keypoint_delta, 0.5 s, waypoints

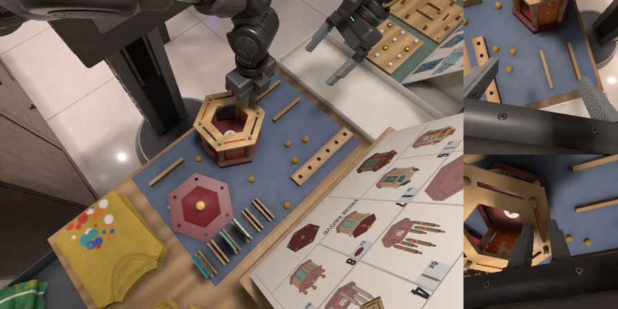R 38 538 358, 1 100 -1, 75 0 66, 22. L 210 474 420, -50 83 -24, -26 13 96, 110. Base. Camera 703, -1 93 36, 100 1 0

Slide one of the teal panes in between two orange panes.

R498463490496499504503499496 L500500500 B500500500
